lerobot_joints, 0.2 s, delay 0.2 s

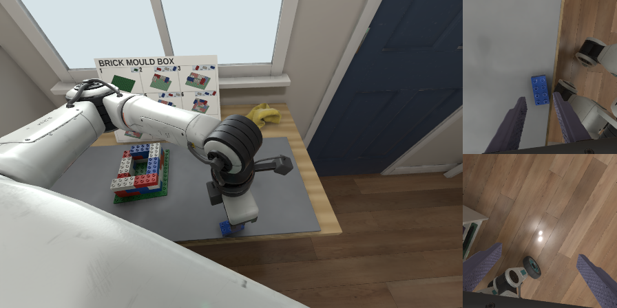R joints 88 108 -91 120 -91 87 -123, 271 -500 121, 0 0 -100, -71 -71 0, 128. L joints 73 30 -82 132 -101 99 49, 286 86 98, 0 0 -100, -77 -64 0, 45. Torso joints 347. Base. Head 22 51. Camera 140 29 531, 58 24 -78, 38 -93 0
{"right_j1.pos": 87.7, "right_j2.pos": 107.9, "right_j3.pos": -90.7, "right_j4.pos": 120.0, "right_j5.pos": -90.9, "right_j6.pos": 87.1, "right_j7.pos": -123.0, "right_grip.pos": 100, "left_j1.pos": 73.0, "left_j2.pos": 30.4, "left_j3.pos": -82.0, "left_j4.pos": 131.7, "left_j5.pos": -101.2, "left_j6.pos": 99.2, "left_j7.pos": 48.9, "left_grip.pos": 36, "t1.pos": 347.3, "forward.pos": 0.0, "left.pos": 0.0, "turn_left.pos": 0.0, "pan.pos": 22.0, "tilt.pos": 51.0}

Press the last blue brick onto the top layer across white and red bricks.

{"right_j1.pos": 87.7, "right_j2.pos": 108.0, "right_j3.pos": -90.7, "right_j4.pos": 120.0, "right_j5.pos": -90.9, "right_j6.pos": 87.0, "right_j7.pos": -123.1, "right_grip.pos": 100, "left_j1.pos": 69.6, "left_j2.pos": 31.3, "left_j3.pos": -85.4, "left_j4.pos": 131.0, "left_j5.pos": -107.0, "left_j6.pos": 96.7, "left_j7.pos": 48.2, "left_grip.pos": 36, "t1.pos": 347.3, "forward.pos": -0.1, "left.pos": 0.0, "turn_left.pos": 0.0, "pan.pos": 21.9, "tilt.pos": 51.0}
